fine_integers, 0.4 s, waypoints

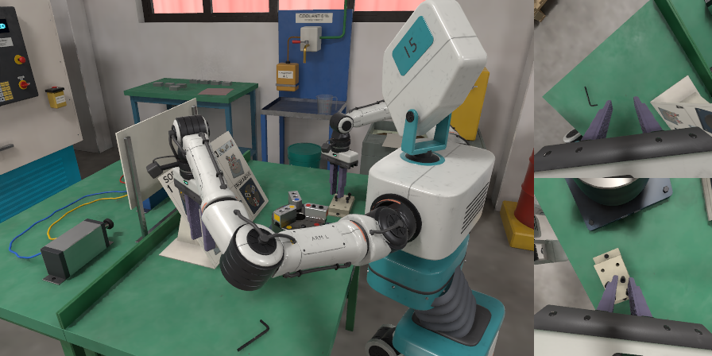R 413 -189 56, 0 0 -100, 99 -16 0, 24. L 379 441 198, 0 0 -100, 99 -16 0, 50. Base. Camera -234 885 697, 61 -67 -42, -74 -67 -2
41340,-18912,5580,-23924,-20324,-31,2370,37945,44050,19811,23909,20359,-9,4964,0,0,0

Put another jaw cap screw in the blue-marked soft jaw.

41343,-18914,4880,-23989,-20287,-53,0,37989,43990,19841,23917,20357,28,4964,-11,-2,2
